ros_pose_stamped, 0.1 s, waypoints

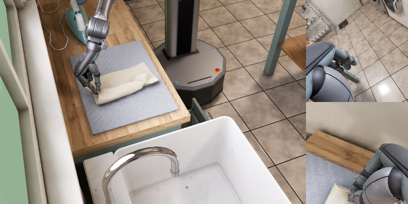R 730 -769 926, 35 18 -92, 6 -98 -17, 0, tips 18 43 149, 20 60 149, 8 53 75, -12 51 66, -26 50 61. L 729 265 1006, 0 0 -100, -100 0 0, 114, tips 18 13 147, 25 -124 148, 5 -124 149, -15 -125 145, -33 -123 122. Camera 1721 -848 1879, -64 21 -73, 34 94 -3
right_pose: {position: {x: 0.7299, y: -0.7689, z: 0.9262}, orientation: {x: -0.980, y: -0.014, z: -0.180, w: 0.088}}
right_gripper: {position: 0.0000}
right_thumb: {thumb_x: 0.0175, thumb_y: 0.0432, thumb_z: 0.1492}
right_index: {index_x: 0.0202, index_y: 0.0596, index_z: 0.1489}
right_middle: {middle_x: 0.0077, middle_y: 0.0533, middle_z: 0.0748}
right_ring: {ring_x: -0.0119, ring_y: 0.0514, ring_z: 0.0663}
right_little: {little_x: -0.0261, little_y: 0.0496, little_z: 0.0605}
left_pose: {position: {x: 0.7286, y: 0.2650, z: 1.0058}, orientation: {x: 0.707, y: -0.707, z: -0.001, w: 0.000}}
left_gripper: {position: 0.1142}
left_thumb: {thumb_x: 0.0179, thumb_y: 0.0126, thumb_z: 0.1470}
left_index: {index_x: 0.0251, index_y: -0.1241, index_z: 0.1484}
left_middle: {middle_x: 0.0048, middle_y: -0.1245, middle_z: 0.1491}
left_ring: {ring_x: -0.0149, ring_y: -0.1253, ring_z: 0.1446}
left_little: {little_x: -0.0334, little_y: -0.1229, little_z: 0.1224}

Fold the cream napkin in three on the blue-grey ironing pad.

right_pose: {position: {x: 0.7390, y: -0.7746, z: 0.9082}, orientation: {x: -0.969, y: -0.028, z: -0.234, w: 0.070}}
right_thumb: {thumb_x: 0.0187, thumb_y: 0.0586, thumb_z: 0.1444}
right_index: {index_x: 0.0219, index_y: 0.0490, index_z: 0.1450}
right_middle: {middle_x: 0.0077, middle_y: 0.0531, middle_z: 0.0754}
right_ring: {ring_x: -0.0120, ring_y: 0.0513, ring_z: 0.0664}
right_little: {little_x: -0.0252, little_y: 0.0488, little_z: 0.0611}
left_pose: {position: {x: 0.7288, y: 0.2651, z: 1.0056}, orientation: {x: 0.707, y: -0.707, z: -0.001, w: 0.000}}
